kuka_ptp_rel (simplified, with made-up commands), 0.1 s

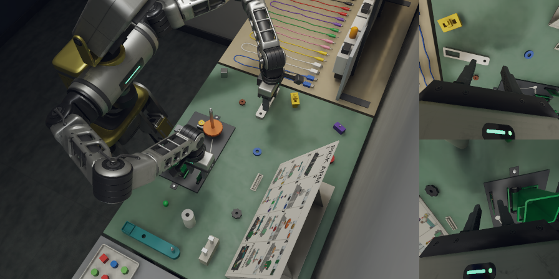R joints 111 25 -125 118 -83 59 -7, 353 -86 88, 0 0 -100, -100 -4 0, 37. L joints 104 51 -113 101 -84 77 48, 450 250 122, 0 0 -100, 1 -100 0, 56. Torso joints 400. Base. Camera 739 -546 1231, -31 43 -85, 88 48 -7

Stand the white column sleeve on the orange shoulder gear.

R: PTP_REL {A1 0.84, A2 4.05, A3 -0.83, A4 0.31, A5 -0.04, A6 0.87, A7 -5.67}
R: GRIP(49.6)
